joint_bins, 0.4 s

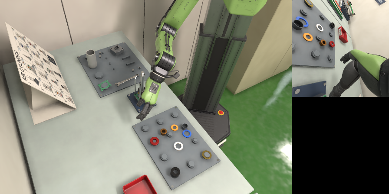R joints 1 25 106 -69 -3, 492 -366 73, 1 -46 -89, 100 4 -1, 96, tips 15 -12 123, 24 106 124, 6 106 126, -10 40 66. Torso joints 824. Base. Camera 1102 -274 881, -63 -8 -77, -16 99 3

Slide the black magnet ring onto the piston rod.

127 128 128 127 127 255 128 128 128 128 128 128 128 128 128 128 128 128 128 128 128 128
